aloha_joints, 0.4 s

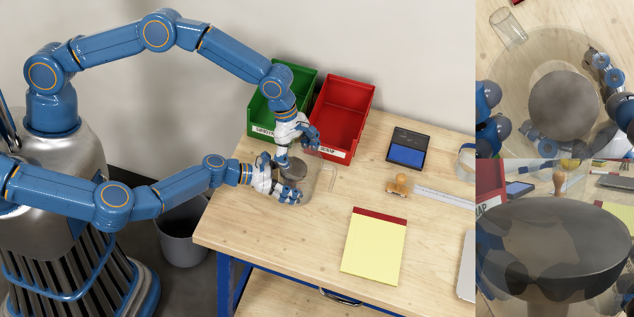R joints 0 108 63 55 -12 -40 11, 699 232 67, 90 39 -17, 40 -92 0, 101, tips 0 -62 118, 15 63 119, -15 61 119. L joints 10 54 7 55 -17 48 66, 705 242 168, 40 -15 -91, -37 -93 -1, 73, tips 0 49 116, 16 -47 118, -15 -45 117. Torso joints 255. Camera 890 -779 1404, -20 59 -78, 93 36 2
[0.170, 0.937, 0.124, 0.957, -0.299, 0.837, 1.159, 0.63, 0.000, 0.049, 0.116, 0.016, -0.047, 0.118, -0.015, -0.045, 0.117, -0.003, 1.883, 1.092, 0.968, -0.215, -0.701, 0.186, 0.89, 0.000, -0.062, 0.118, 0.015, 0.063, 0.119, -0.015, 0.061, 0.119, 0.255]

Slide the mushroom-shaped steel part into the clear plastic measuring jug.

[0.169, 0.930, 0.125, 0.941, -0.294, 0.863, 1.153, 0.85, 0.000, 0.064, 0.115, 0.016, -0.059, 0.117, -0.016, -0.065, 0.115, -0.002, 1.883, 1.092, 0.971, -0.214, -0.703, 0.186, 0.75, 0.000, -0.045, 0.120, 0.014, 0.047, 0.121, -0.016, 0.048, 0.120, 0.255]
